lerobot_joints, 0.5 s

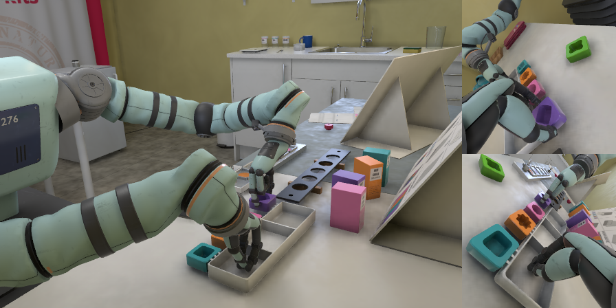R joints 87 12 -41 56 100 -86 -12, 598 114 15, 0 0 -100, 6 100 0, 0, tips 11 41 102, 18 38 104, 4 40 104. L joints 51 62 -14 89 138 -114 -25, 533 305 34, 0 0 -100, -1 100 0, 24, tips 12 -13 104, 13 -64 105, 5 -36 58. Torso joints 130. Base. Camera 873 -328 384, -51 79 -33, 85 53 -5
{"right_j1.pos": 86.6, "right_j2.pos": 11.6, "right_j3.pos": -41.3, "right_j4.pos": 56.1, "right_j5.pos": 100.1, "right_j6.pos": -86.1, "right_j7.pos": -12.4, "right_grip.pos": 0, "right_thumb_x.pos": 11.4, "right_thumb_y.pos": 41.3, "right_thumb_z.pos": 102.1, "right_index_x.pos": 17.7, "right_index_y.pos": 37.9, "right_index_z.pos": 103.9, "right_middle_x.pos": 3.7, "right_middle_y.pos": 39.9, "right_middle_z.pos": 104.0, "left_j1.pos": 50.6, "left_j2.pos": 62.3, "left_j3.pos": -13.7, "left_j4.pos": 88.8, "left_j5.pos": 138.4, "left_j6.pos": -113.7, "left_j7.pos": -25.1, "left_grip.pos": 30, "left_thumb_x.pos": 12.4, "left_thumb_y.pos": -13.3, "left_thumb_z.pos": 104.3, "left_index_x.pos": 12.5, "left_index_y.pos": -64.4, "left_index_z.pos": 105.1, "left_middle_x.pos": 5.3, "left_middle_y.pos": -36.5, "left_middle_z.pos": 57.9, "t1.pos": 130.4, "forward.pos": 0.0, "left.pos": 0.0, "turn_left.pos": 0.0}

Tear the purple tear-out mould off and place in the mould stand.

{"right_j1.pos": 86.6, "right_j2.pos": 11.6, "right_j3.pos": -41.3, "right_j4.pos": 55.9, "right_j5.pos": 100.1, "right_j6.pos": -86.0, "right_j7.pos": -12.5, "right_grip.pos": 0, "right_thumb_x.pos": 15.9, "right_thumb_y.pos": 61.9, "right_thumb_z.pos": 90.2, "right_index_x.pos": 15.7, "right_index_y.pos": 23.8, "right_index_z.pos": 95.3, "right_middle_x.pos": 4.2, "right_middle_y.pos": 32.5, "right_middle_z.pos": 100.0, "left_j1.pos": 54.1, "left_j2.pos": 65.3, "left_j3.pos": -15.0, "left_j4.pos": 89.1, "left_j5.pos": 142.7, "left_j6.pos": -115.2, "left_j7.pos": -22.0, "left_grip.pos": 12, "left_thumb_x.pos": 13.9, "left_thumb_y.pos": -29.4, "left_thumb_z.pos": 101.3, "left_index_x.pos": 14.2, "left_index_y.pos": -47.7, "left_index_z.pos": 102.1, "left_middle_x.pos": 5.3, "left_middle_y.pos": -36.5, "left_middle_z.pos": 54.4, "t1.pos": 130.3, "forward.pos": 0.0, "left.pos": -0.2, "turn_left.pos": 0.0}
